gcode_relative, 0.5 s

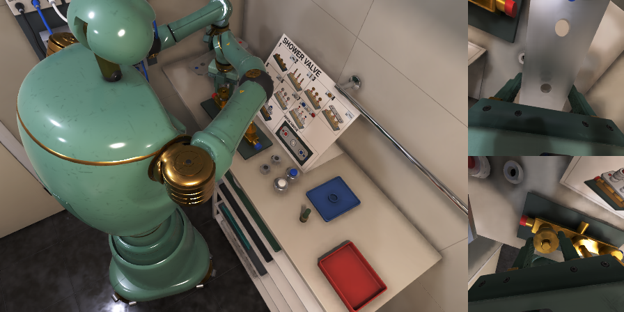R 497 98 900, 0 0 -100, 40 -91 0, 46. L 615 251 908, 0 0 -100, 0 100 0, 84. Base. Camera -110 -510 1762, 42 36 -84, 71 -70 6

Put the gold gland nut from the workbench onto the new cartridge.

T1 G91 G1 X-0.4 Y-0.5 Z-17.7 A0.0 B0.0 C0.0 S35.9
T2 G91 G1 X0.0 Y0.0 Z0.0 A0.0 B0.0 C0.0 S73.4
